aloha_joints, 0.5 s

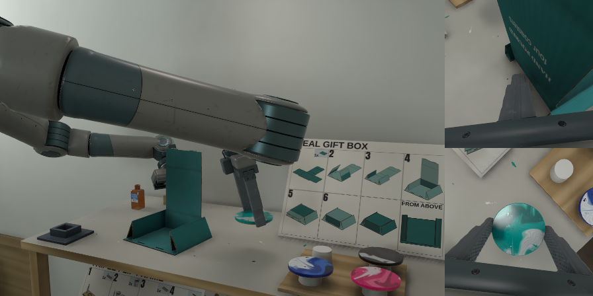R joints 72 35 -80 100 -119 93 -86, 664 -208 106, 21 -13 -97, -52 -86 0, 93. L joints 59 27 -67 67 105 -71 103, 666 57 41, -16 -69 -71, -97 22 0, 0. Torso joints 748. Base. Camera -81 -884 421, 68 72 -15, 73 -69 -1
[1.022, 0.471, -1.170, 1.175, 1.835, -1.237, 1.805, 0.00, 1.259, 0.614, -1.395, 1.742, -2.077, 1.623, -1.510, 0.73, 0.748, 0.000, 0.000, 0.000]

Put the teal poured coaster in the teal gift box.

[1.022, 0.472, -1.170, 1.177, 1.835, -1.237, 1.806, 0.00, 1.241, 0.345, -1.447, 1.847, -2.108, 1.737, -1.261, 0.67, 0.748, 0.000, 0.000, 0.000]
